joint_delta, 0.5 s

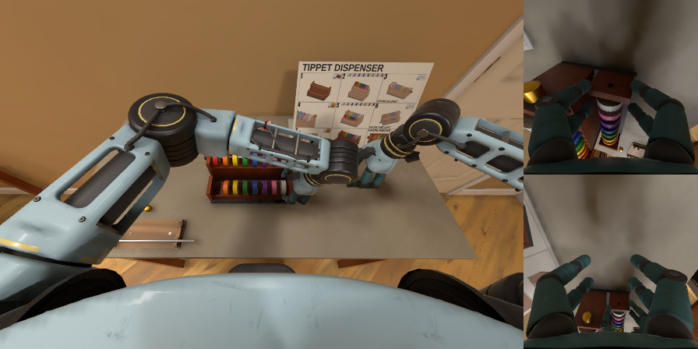R joints 69 82 -73 127 -92 77 44, 397 -275 105, 10 17 -98, -99 1 -10, 52, tips 18 -34 131, 19 34 131, -19 33 131, -19 -34 131. L joints 89 -12 -102 87 77 -96 102, 374 -89 70, 26 27 -93, -96 -1 -28, 52, tips 19 34 131, 19 -34 131, -19 -34 131, -19 34 130. Torso joints 709. Base. Head 0 58. Camera 122 -3 545, 53 0 -85, 0 -100 0

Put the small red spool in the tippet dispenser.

R506500505501507509501501t500500500i500501500m500500500r500500500 L575561598546514523508501t500500500i500500500m500500500r500500500 T494 B500500500
